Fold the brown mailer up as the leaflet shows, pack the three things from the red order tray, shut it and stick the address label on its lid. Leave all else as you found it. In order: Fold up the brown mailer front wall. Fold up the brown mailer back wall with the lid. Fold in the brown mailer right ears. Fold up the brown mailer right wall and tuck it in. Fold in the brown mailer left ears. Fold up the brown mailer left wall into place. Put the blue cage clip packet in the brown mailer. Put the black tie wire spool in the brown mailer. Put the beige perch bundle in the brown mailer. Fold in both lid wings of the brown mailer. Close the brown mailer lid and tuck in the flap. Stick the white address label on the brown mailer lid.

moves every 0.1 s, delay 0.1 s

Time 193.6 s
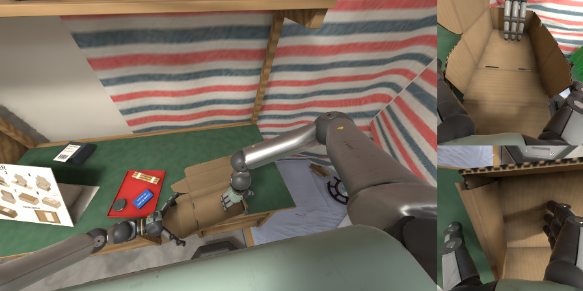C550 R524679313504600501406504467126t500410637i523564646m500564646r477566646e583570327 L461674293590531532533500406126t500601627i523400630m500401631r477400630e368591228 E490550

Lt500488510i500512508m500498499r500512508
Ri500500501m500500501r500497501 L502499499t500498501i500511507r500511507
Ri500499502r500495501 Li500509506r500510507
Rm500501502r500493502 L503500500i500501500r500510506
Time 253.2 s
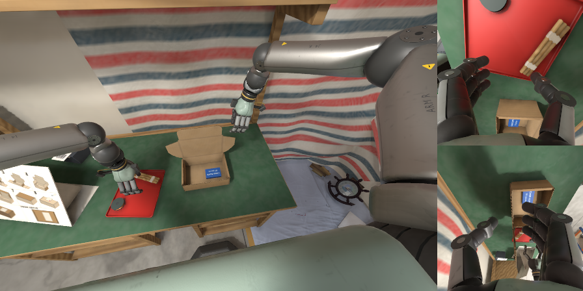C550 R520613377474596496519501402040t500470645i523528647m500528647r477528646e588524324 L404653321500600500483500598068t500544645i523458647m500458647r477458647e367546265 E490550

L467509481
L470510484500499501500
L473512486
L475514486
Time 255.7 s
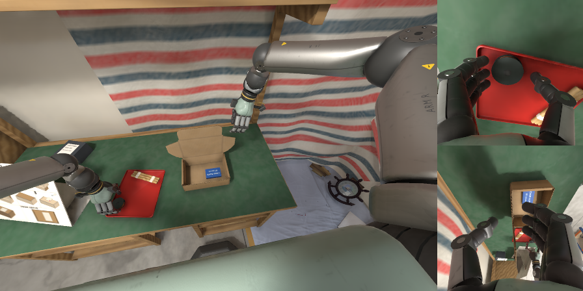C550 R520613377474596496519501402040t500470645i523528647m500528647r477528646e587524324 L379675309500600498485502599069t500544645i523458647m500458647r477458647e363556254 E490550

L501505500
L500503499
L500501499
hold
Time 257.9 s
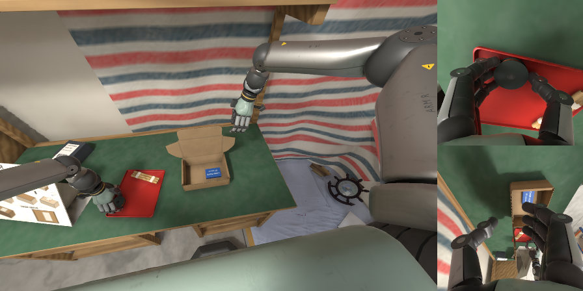C550 R520613377474596496519501402040t500470645i523528647m500528647r477528646e587524324 L379677309500600498485502599054t500537645i523475647m500466647r477474647e363557255 E490550

Lm500510498
Lt500479495i500511497m500512498r500512497
L501498498
L500496498
L500493499r500511497
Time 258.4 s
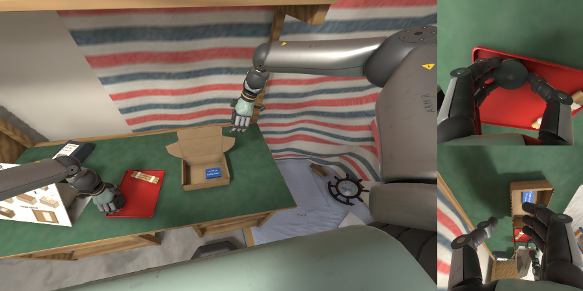C550 R520613377474596496519501402040t500470645i523528647m500528647r477528646e587524324 L379677309500600498485502599052t500536645i523476647m500466647r477475647e363557255 E490550

L501490500
L502488500
L502485500
L501483499
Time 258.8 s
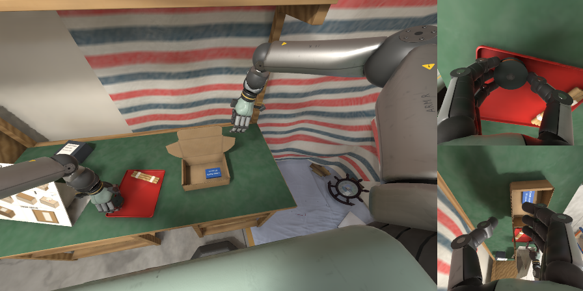C550 R520613377474596496519501402040t500470645i523528647m500528647r477528646e588524324 L379673309500600498485502599052t500536645i523476647m500466647r477475647e362555253 E490550

L501482499
L501485498
hold
hold
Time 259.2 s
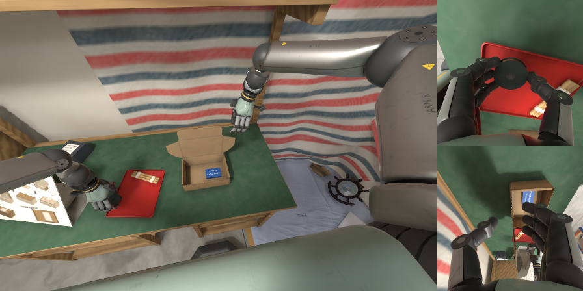C550 R520613377474596496519501402040t500470645i523528647m500528647r477528646e587524324 L379667308500600498485502599052t500536645i523476647m500466647r477475647e361553251 E490550

hold
L509488504
L518478508
L523476510
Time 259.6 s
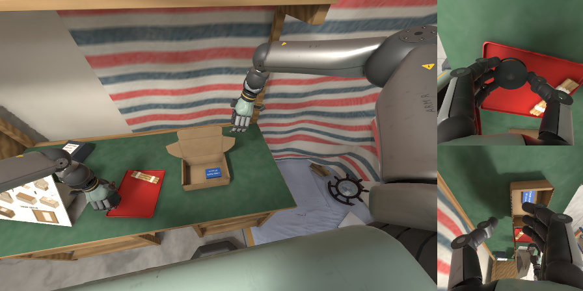C550 R520613377474596496519501402040t500470645i523528647m500528647r477528646e588524324 L382664310500600499485502599052t500536645i523476647m500466647r477475647e362552252 E490550

L525481510
L528484513
L531486515
L535487517
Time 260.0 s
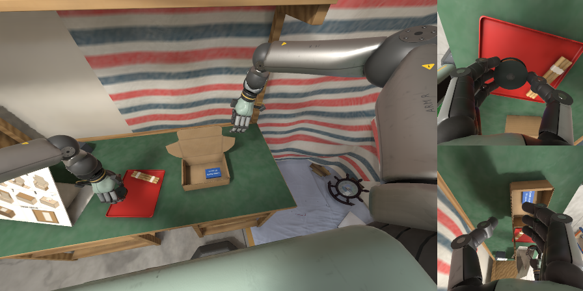C550 R520613377474596496519501402040t500470645i523528647m500528647r477528646e587524324 L392656315500600498485502599052t500536645i523476647m500466647r477475647e364550259 E490550

L538488518
L541489519e519495534
L543490520500499500500
L544491521
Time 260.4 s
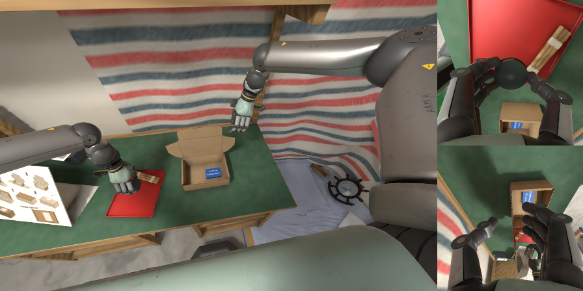C550 R520613377474596496519501402040t500470645i523528647m500528647r477528646e587524324 L409652324500600498485502599052t500536645i523476647m500467647r477475647e372548273 E490550

L545492521
L545493521
L545494521
Re497500501 L544496519e535494532
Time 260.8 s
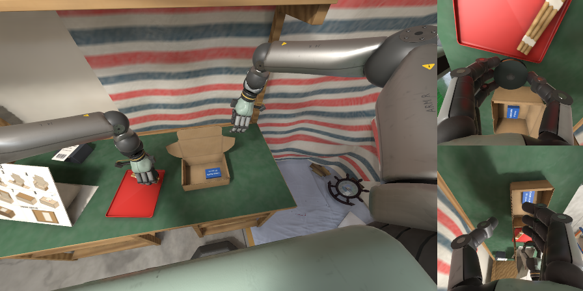C550 R520613377474596496519501402040t500470645i523528647m500528647r477528646e587524323 L428649333500600498484502599052t500536645i523476647m500467647r477475647e384548287 E490550

L542498516e536489529
L542498514
L542499512
L542499510
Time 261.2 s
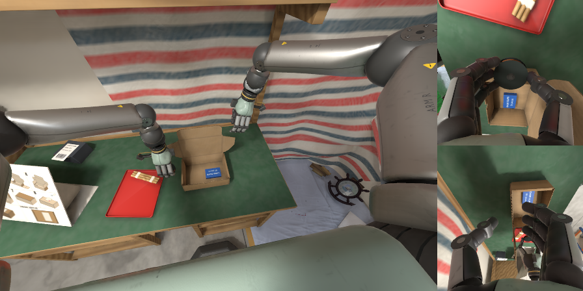C550 R520613377474596496519501402040t500470645i523528647m500528647r477528646e587523323 L446648341500600498484502599052t500536644i523476647m500467647r477475647e399546298 E490550

L540500508
L538501507
L536504507
L530510505e530507511
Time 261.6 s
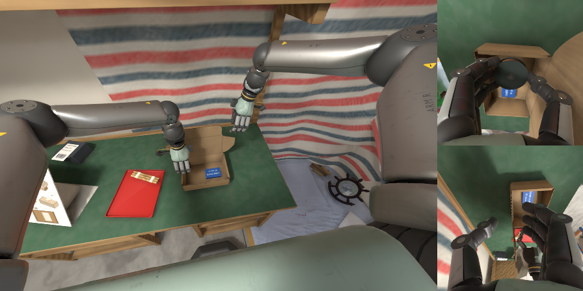C550 R520613377474596496519501402040t500470645i523528647m500528647r477528646e587523323 L464649345500600498484502599052t500536644i523476647m500467647r477475647e413548305 E490550

L524516504
L513522502
L504526500
L498530499
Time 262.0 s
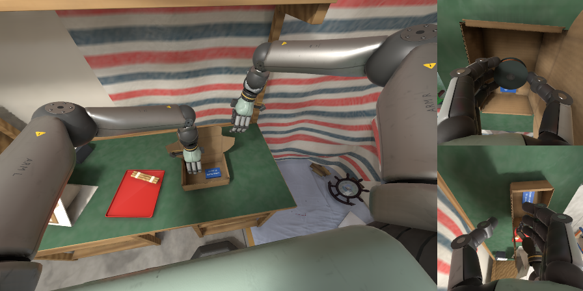C550 R520613377474596496519501402040t500470645i523528647m500528647r477528646e587523323 L472657347500600498484502599052t500536644i523476647m500467647r477475647e420554307 E490550

L498532499
L499529499
L500523499
L500518498
